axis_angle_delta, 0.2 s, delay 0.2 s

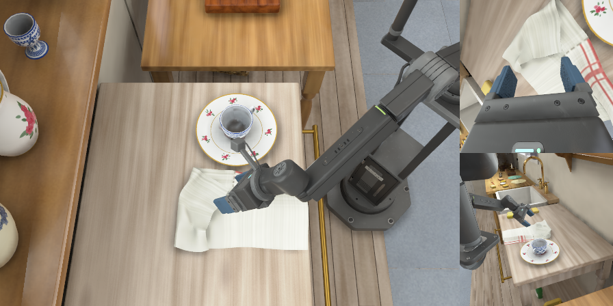R 657 -186 106, 40 -49 -78, -92 -17 -36, 79. Camera 862 46 1039, -27 -30 -92, -72 70 -2

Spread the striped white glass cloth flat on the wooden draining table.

position: 1.5 0.3 -1.4; rotation: -0.51 0.31 0.80 17.3; gripper: 7.5
